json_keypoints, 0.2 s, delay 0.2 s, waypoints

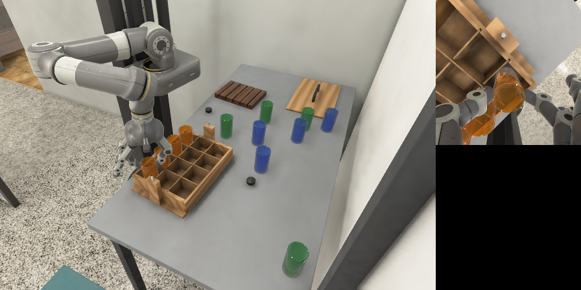R 378 -332 101, -4 -6 -100, -60 -80 7, 42, tips 0 -34 175, 30 98 175, 0 31 178, -30 95 176. Base. Camera 968 -676 741, -49 57 -66, 76 65 0
{"arm": {"points": [382.7, -325.4, 221.0, 396.6, -307.6, 99.1, 359.3, -356.9, 103.5], "thumb": [0.0, -33.8, 175.3], "index": [30.3, 98.2, 175.1], "middle": [0.0, 31.5, 177.5], "ring": [-30.3, 95.1, 175.9]}, "base": [0.0, 0.0, 0.000]}

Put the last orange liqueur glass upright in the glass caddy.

{"arm": {"points": [382.8, -325.5, 220.9, 399.6, -303.7, 98.7, 356.4, -360.8, 103.6], "thumb": [0.0, -39.1, 175.3], "index": [30.3, 98.8, 175.0], "middle": [0.0, 36.8, 177.9], "ring": [-30.3, 95.6, 175.8]}, "base": [0.6, 0.0, 0.000]}
